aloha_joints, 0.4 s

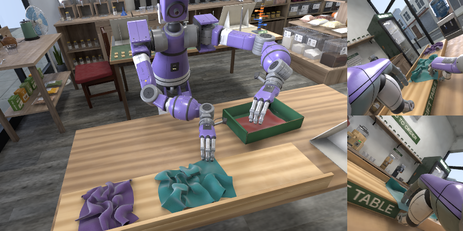R joints 79 3 -68 64 -35 -74 91, 703 -19 41, 64 -24 -73, 68 -25 69, 23, tips 15 28 124, 21 66 125, 4 67 125, -12 65 122. L joints 111 49 -85 74 126 -35 -48, 673 170 166, 27 -33 -91, -59 69 -42, 36, tips 15 -22 124, 21 -72 125, 4 -72 125, -13 -73 122. Torso joints 384. Base. Camera 1255 -245 658, -81 14 -57, 22 97 -7
[1.943, 0.861, -1.480, 1.298, 2.200, -0.607, -0.831, 0.37, 0.015, -0.022, 0.124, 0.021, -0.072, 0.125, 0.004, -0.072, 0.125, -0.013, -0.073, 0.122, 1.377, 0.053, -1.189, 1.125, -0.613, -1.297, 1.581, 0.24, 0.015, 0.028, 0.124, 0.021, 0.066, 0.125, 0.004, 0.067, 0.125, -0.012, 0.065, 0.122, 0.384, 0.000, 0.000, 0.000]

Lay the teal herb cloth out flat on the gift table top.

[1.943, 0.861, -1.480, 1.297, 2.200, -0.607, -0.832, 0.37, 0.015, -0.021, 0.124, 0.021, -0.072, 0.125, 0.004, -0.073, 0.125, -0.013, -0.073, 0.122, 1.385, 0.060, -1.181, 1.138, -0.608, -1.298, 1.566, 0.13, 0.015, 0.034, 0.125, 0.021, 0.060, 0.125, 0.004, 0.060, 0.125, -0.012, 0.059, 0.122, 0.384, 0.000, 0.000, 0.000]
